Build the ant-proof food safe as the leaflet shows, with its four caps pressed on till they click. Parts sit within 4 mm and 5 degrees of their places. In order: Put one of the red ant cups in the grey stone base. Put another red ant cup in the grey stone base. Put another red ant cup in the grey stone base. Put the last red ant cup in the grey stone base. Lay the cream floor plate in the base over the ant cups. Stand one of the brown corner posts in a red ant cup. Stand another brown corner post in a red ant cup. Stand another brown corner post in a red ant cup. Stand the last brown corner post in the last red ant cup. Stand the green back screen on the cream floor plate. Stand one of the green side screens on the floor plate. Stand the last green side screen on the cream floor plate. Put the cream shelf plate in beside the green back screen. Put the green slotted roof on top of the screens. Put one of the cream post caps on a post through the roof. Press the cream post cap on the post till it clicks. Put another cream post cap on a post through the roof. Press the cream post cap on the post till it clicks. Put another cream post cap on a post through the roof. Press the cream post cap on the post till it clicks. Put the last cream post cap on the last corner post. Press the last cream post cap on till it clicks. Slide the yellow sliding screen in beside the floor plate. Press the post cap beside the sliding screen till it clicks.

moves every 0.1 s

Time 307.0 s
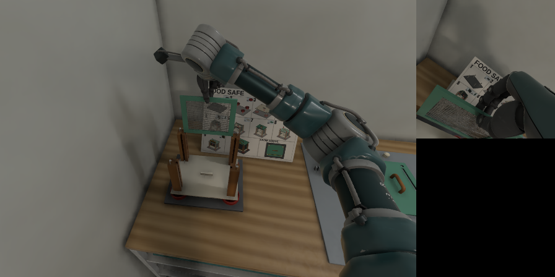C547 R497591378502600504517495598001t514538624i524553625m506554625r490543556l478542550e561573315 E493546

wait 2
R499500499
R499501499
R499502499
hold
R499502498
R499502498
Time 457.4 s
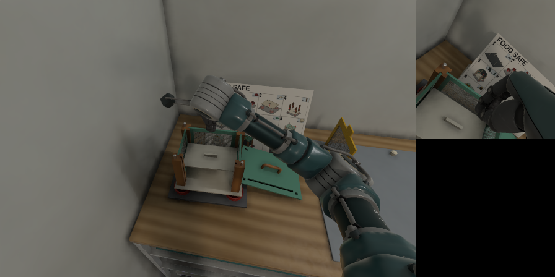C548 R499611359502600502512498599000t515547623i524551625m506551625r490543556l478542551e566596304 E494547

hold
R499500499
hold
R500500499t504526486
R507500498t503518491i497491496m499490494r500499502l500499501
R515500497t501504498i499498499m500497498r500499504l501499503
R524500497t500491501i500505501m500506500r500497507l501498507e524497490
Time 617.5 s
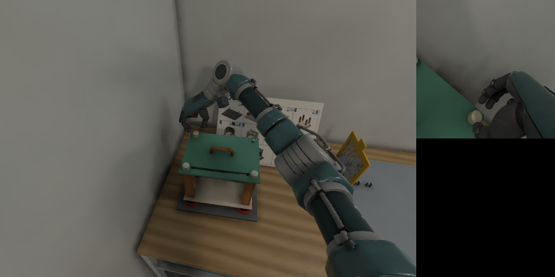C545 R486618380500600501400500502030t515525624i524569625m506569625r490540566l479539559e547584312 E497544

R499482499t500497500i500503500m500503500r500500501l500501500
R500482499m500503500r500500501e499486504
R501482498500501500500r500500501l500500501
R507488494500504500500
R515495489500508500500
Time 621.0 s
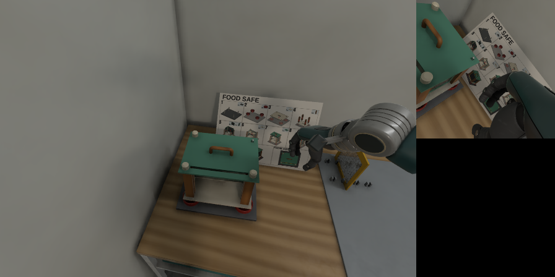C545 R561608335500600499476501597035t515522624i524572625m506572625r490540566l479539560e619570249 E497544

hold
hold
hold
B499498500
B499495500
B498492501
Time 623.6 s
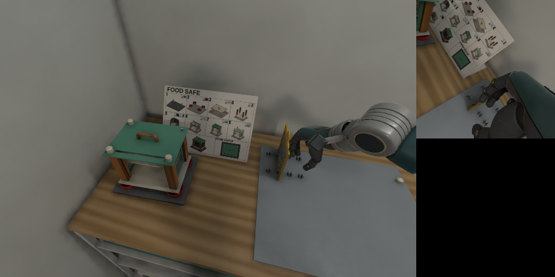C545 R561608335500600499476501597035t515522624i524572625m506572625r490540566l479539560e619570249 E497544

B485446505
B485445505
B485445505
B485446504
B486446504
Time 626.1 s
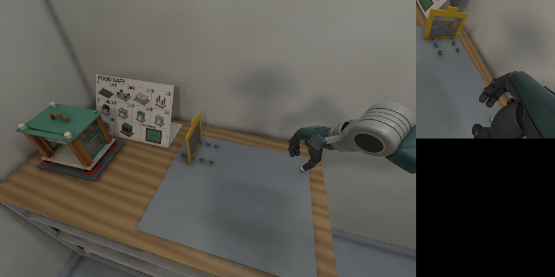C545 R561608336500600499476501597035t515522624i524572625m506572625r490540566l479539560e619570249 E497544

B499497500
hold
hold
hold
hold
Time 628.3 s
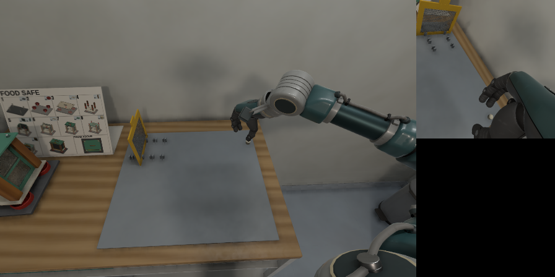C548 R524612356501600499451501587035t515522624i524572625m506572625r490540566l479539560e605570289 E478547

R511525528501510500500
R513528531501510500500
R513530532501511500500
R512530533501511500500
R511530533501511500500
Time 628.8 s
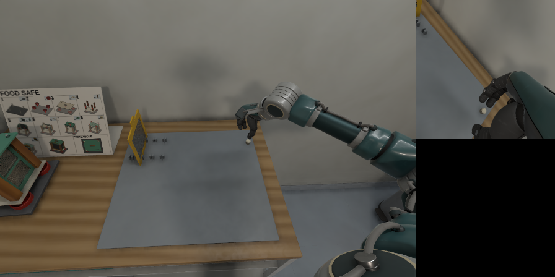C548 R531627373500600499467501594035t515522624i524572625m506572625r490540566l479539560e600579292 E478547

R511529533501511500500
R512528532501511500500
R512528531501511500500
R512529529501511499500
R511529529501511499500
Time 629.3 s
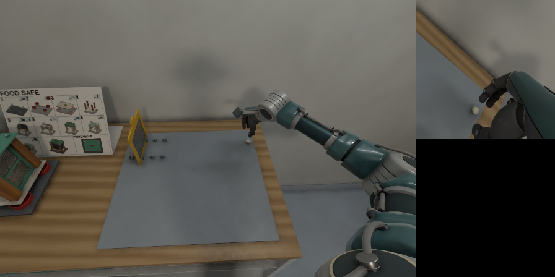C548 R537642389500600499486501599035t515522624i524572625m506572625r490540566l479539560e592590297 E478547

R511528529501511500500
R512527530501511500500
R511523527501510500500
R509519521501508500500
R506515514501506500500
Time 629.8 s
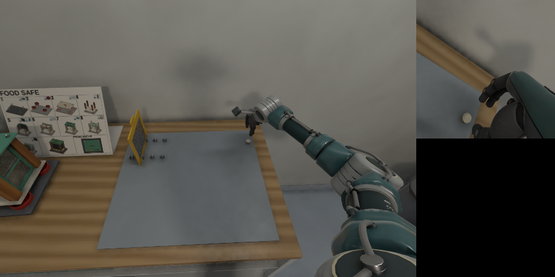C548 R543655402500600499502501600035t515522624i524572625m506572625r490540566l479539560e581597303 E478547

R504514507
R502514502501502500500
R501515500
R500515498
R499516497
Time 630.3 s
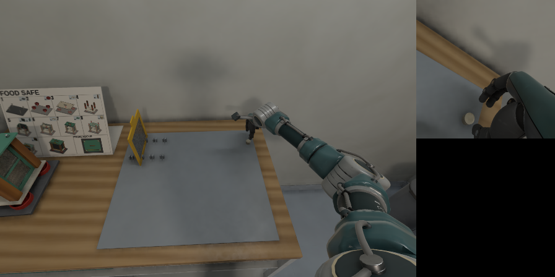C548 R544662404499600500505500600035t515522624i524572625m506572625r490540566l479539560e577601304 E478547

R499515497
R500515498
R500512498
R500509498
R499504499
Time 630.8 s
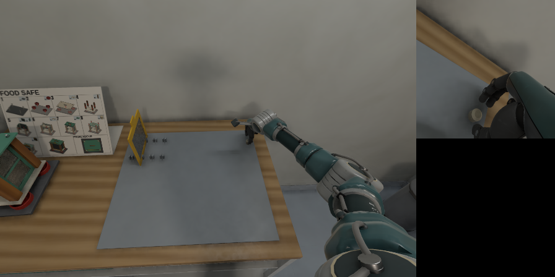C548 R544669403499600500505500600035t515522624i524572625m506572625r490540566l479539560e575603303 E478547

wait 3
R500499498
hold
R500502499
R499505500
R499507500
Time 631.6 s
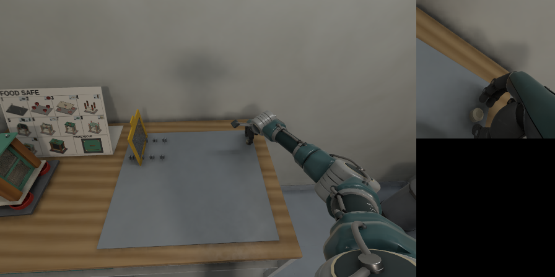C548 R545671404500600500505500600035t515522624i524572625m506572625r490540566l479539560e574604303 E478547

R499508500
R500508499
R499507499
R499505499
R499503499
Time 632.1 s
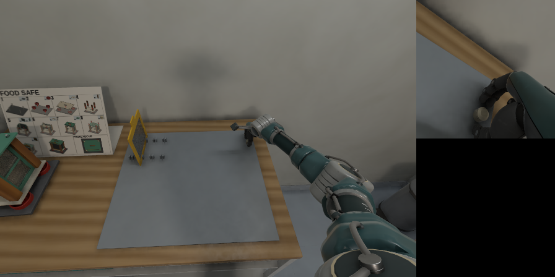C548 R544675404500600500505500600035t515522624i524572625m506572625r490540566l479539560e572605304 E478547

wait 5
R499498498
hold
hold
hold
Rt500505500i500495500m500495500
hold
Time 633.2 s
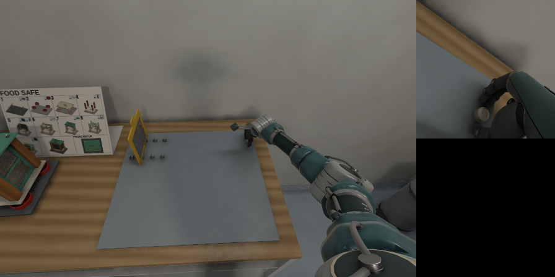C548 R544675404500600500505500600033t515523624i524571625m506571625r490540566l479539560e572605304 E478547

Ri500495500m500495500
Rt500503500i500495500m500495500
Rt500503500i500495500m500495500
Rt500503500i500495500m500495500
Rt500503500i500495500m500495500
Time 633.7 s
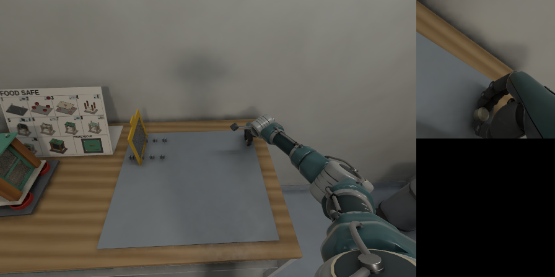C548 R544675404500600500505500600019t515528624i524562625m506563625r490540566l479539560e572605304 E478547

Rt500504500i500495500m500495500
Rt500499500i500495500m500500499
Rt500502500i500499500m500498499
Rt500507498i499499499m500496498r500500498l500500499
Rt501509498i499499499r500500497l500500497
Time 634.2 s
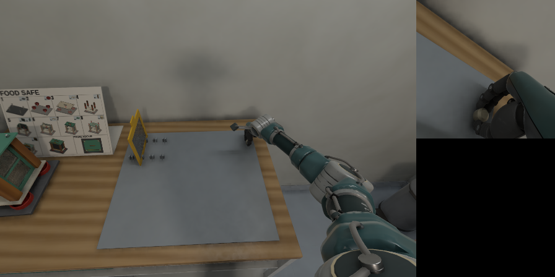C548 R544675404500600500505500600016t515529624i524558626m507561625r490540566l479539560e572605304 E478547

Rt500507498r500500497l501500497
R499498499i500497500m499495499r500500497
R499496499i500497499r500500497l501500498e500496503
R499493499r500500497l500500498
R499490499t500507499r500500497l500500498
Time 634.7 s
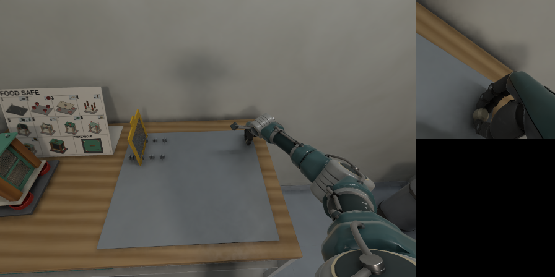C548 R544674404500600500505500600014t515530624i524558625m506560626r490540561l479539555e572604304 E478547

R499488498r500501498l500501498
R499485498r500501498
R499485498m500495498l500501499
R499486498t500508498r500501498l500501499
R499489499l500501499
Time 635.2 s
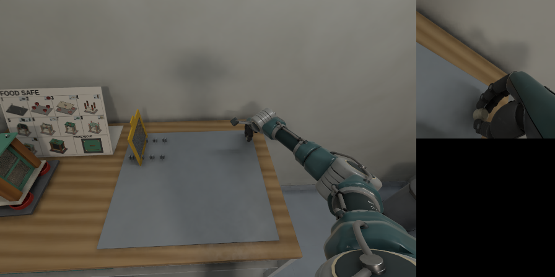C548 R544668404500600500505500600014t515530625i524558625m506560626r490541558l479541553e575602304 E478547

R500492499l500501499
R500495499r499501499
Rl500500499
Rm500494497l500500499
R499499498r500501499
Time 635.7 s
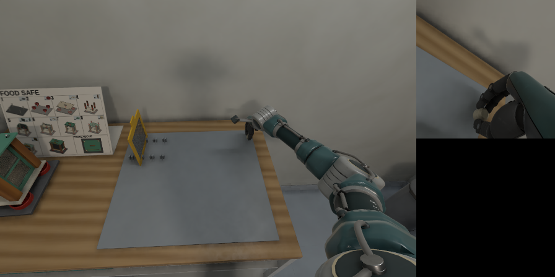C548 R544666405500600500505500600014t515530624i524558625m506560626r490542557l478541552e575602304 E478547

Rt499509497
R498497496500499500500
R497492492500497500500
R495485486500495500500
R493479480500493500500
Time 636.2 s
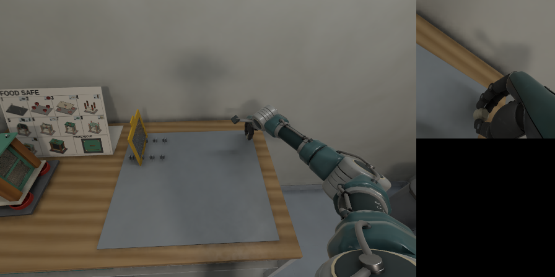C548 R543663402500600500501500600014t515530624i524558625m506560626r490543556l478541551e579601302 E478547

R492474476500492500500
R491471473500491500500
R491470473500490500500
R492472474499490500500
R492472475499490500500
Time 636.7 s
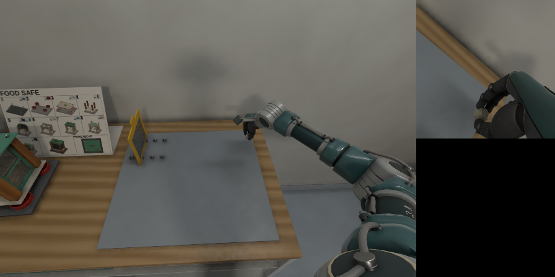C548 R539651391500600501487499599014t515530624i524558625m506560626r490543556l478541551e590593297 E478547

R492471474499490500500
R492470473500490500500
R492470473500490500500
R492471473500490500500
R491472475499490500500
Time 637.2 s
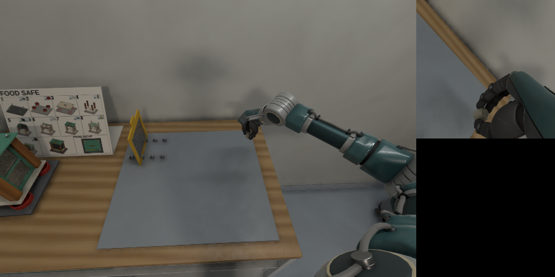C548 R535635377500600501468499595014t515530624i524558625m506560626r490543556l478541551e599583292 E478547

R491473475499490500500
R491472476500490500500
R491471475500490500500
R490470474500490500500
R490470474499490500500
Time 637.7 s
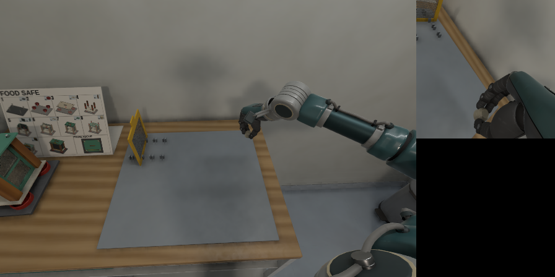C548 R531621365500600501452500588014t515530624i524558625m506560626r490543556l478541551e604573289 E478547

R490472475499491500500
R492475477499492500500
R494480480500493500500
R495484485500494500500
R495489490
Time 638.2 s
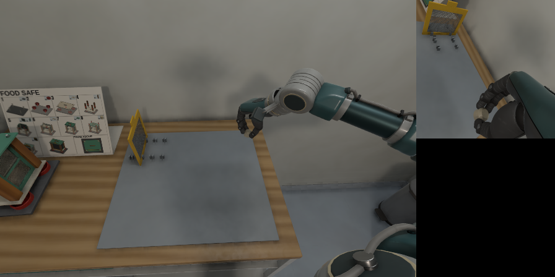C548 R527609355501600501441500580014t515530624i524558625m506560626r490543556l478541551e607566286 E478547

R496493495500498501500
hold
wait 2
R499499498
hold
B501503500
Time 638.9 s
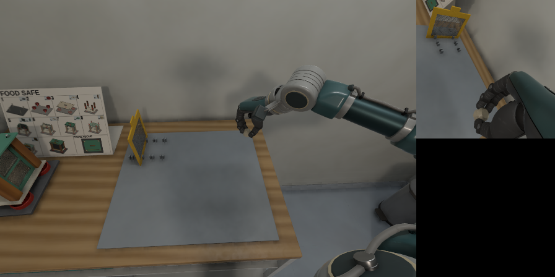C548 R526608354500600500439499579014t515530624i524558625m506560626r490543556l478541551e608565285 E478547

B503509500
B505517499
R497499498500500499500 B508525499
R497499498 B510532498
B512538498
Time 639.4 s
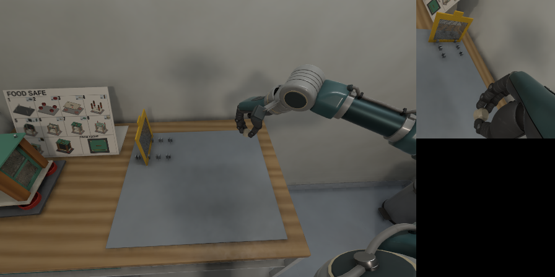C548 R526608354500600500439500579014t515530624i524558625m506560626r490543556l478541551e604566286 E478547

B513544498
B515549498
B517555497
B518559497
B519564497
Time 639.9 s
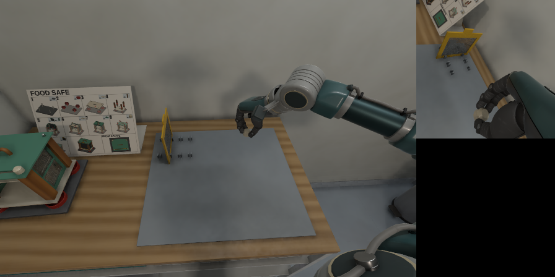C548 R526608354500600500439500579014t515530624i524558625m506560626r490543556l478541551e607566286 E478547

B520567497
B522570497
B522571497
B523573497
B523574496
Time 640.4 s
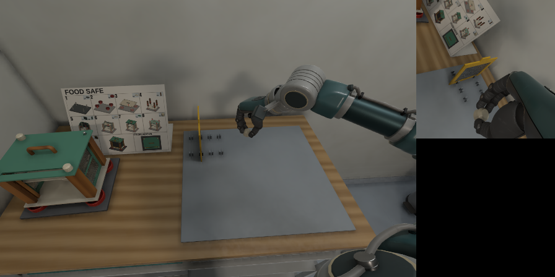C548 R526608354500600500439500579014t515530624i524558625m506560626r490543556l478541551e607566286 E478547

B523574496
B522573496
B522572497
B522570497
B521567497
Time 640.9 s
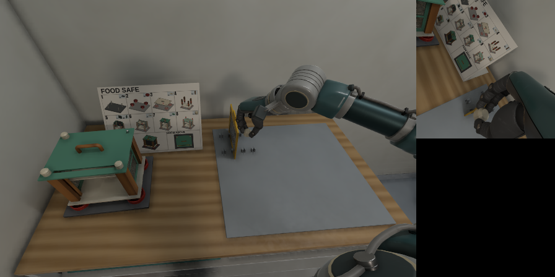C548 R527608354500600500439500579014t515530624i524558625m506560626r490543556l478541551e608565286 E478547

B519563497
B518559497
B517555497
B515550497
B513544498
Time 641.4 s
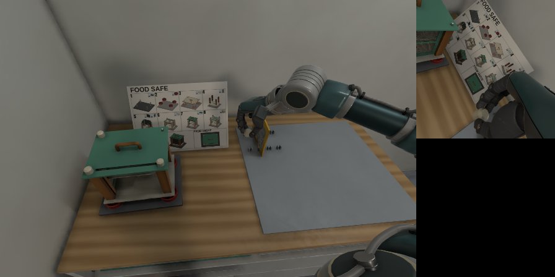C548 R527608354500600500439500579014t515530624i524558625m506560626r490543556l478541551e608565285 E478547

B512537498
B510531498
B507524499
B505517500
B503510500
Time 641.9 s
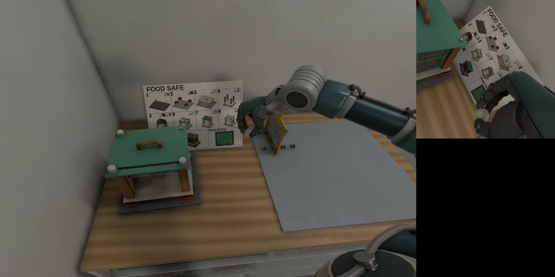C548 R527608354501600500439500579014t515530624i524558625m506560626r490543556l478541551e609565285 E478547

hold
hold
hold
hold
hold
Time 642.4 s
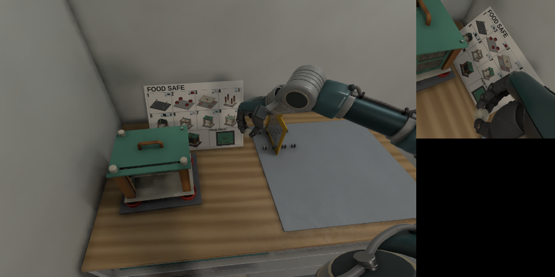C548 R527608354500600500439500579014t515530624i524558625m506560626r490543556l478541551e607565285 E478547

hold
hold
hold
hold
E512501
E534502
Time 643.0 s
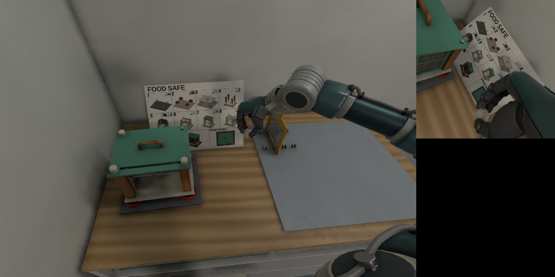C548 R527608354500600500440500580014t515530624i524558625m506560626r490543556l478541551e608565285 E478547

E553503
E554503
hold
hold
hold
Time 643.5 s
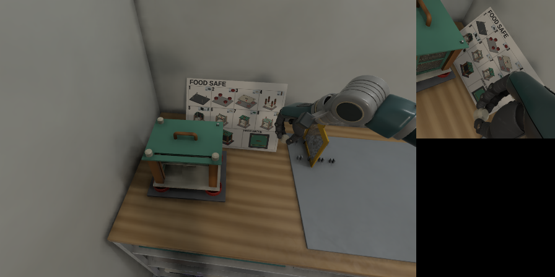C549 R553607344500600500458500591014t515530624i524558625m506560626r490543556l478541551e617565260 E491548

hold
Rt499508498m500493497
hold
hold
R494500501500498500500
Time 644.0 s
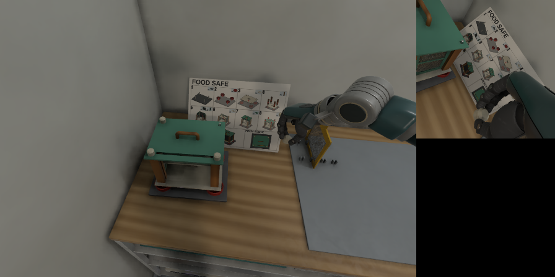C549 R554607344500600500459500591014t515530624i524558625m506560626r490543556l478541551e617565259 E491548

R489500505501495500500
R485500509501491500500
R482499511501489500500
R479500512501488500500
R478500513501487500500
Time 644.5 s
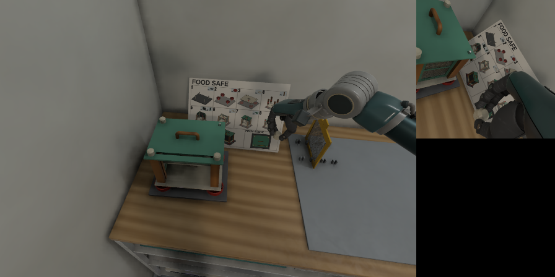C549 R547608349500600501446499584014t515530624i524558625m506560626r490543556l478541551e613575267 E491548

R477500513501487500500
R477499512501487500500
R477500512501487500500
R477502512502487500500
R478502513502488500500
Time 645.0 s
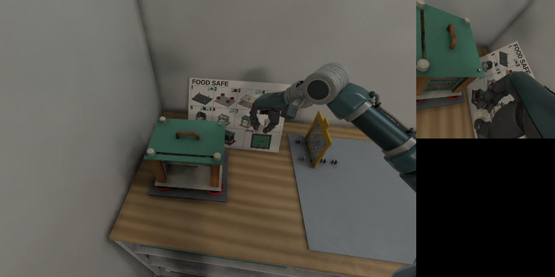C549 R537608355500600503429498571014t515530624i524558625m506560626r490543556l478541551e605584279 E491548

R478502513501488500500
R478502513501487500500
R478502514501487500500
R478501514502487500500
R477501513501487500500
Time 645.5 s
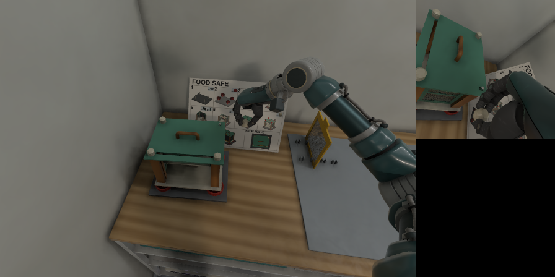C549 R525610364499600504414497551014t515530624i524558625m506560626r490543556l478541551e594589290 E491548

R477500513501487500500
R477500513501487500500
R476500514502488500500
R476500514502488500500
R478500512501488500500
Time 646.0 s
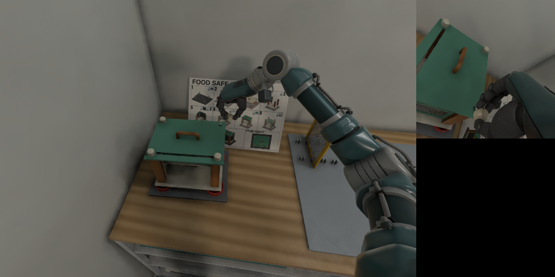C549 R514610371498600506405496530014t515530624i524558625m506560626r490543556l478541551e582590300 E491548

R481501511501489500500
R486501508501492500500
R490502505501494500500
R494506502
R497510500
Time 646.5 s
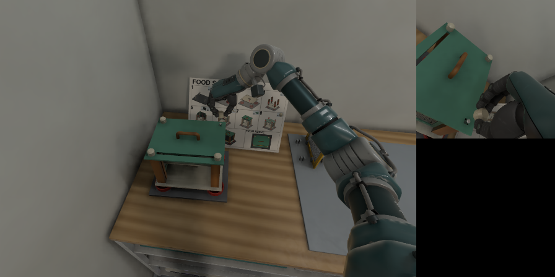C549 R508612376497600506402496517014t515530624i524558625m506560626r490543556l478541551e574589305 E491548

R499512499
R499512499
R499511499
R499509499
R500505499
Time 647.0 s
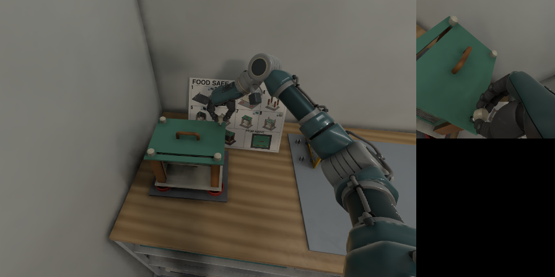C549 R507618376497600506402495517014t515530624i524558625m506560626r490543556l478541551e574591304 E491548

hold
hold
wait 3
R500500499t501508498
R500501499
R500502499
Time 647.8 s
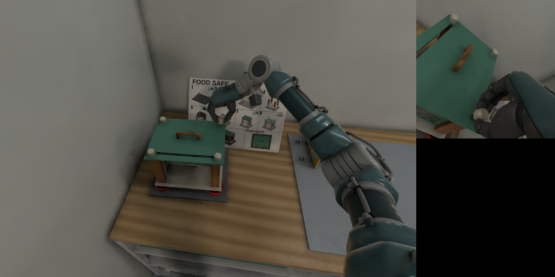C549 R508618376497600507402495517014t515530624i524558625m506560626r490543556l478541551e574592304 E491548

R499502499
R499502499
R499501499
R499501499
hold
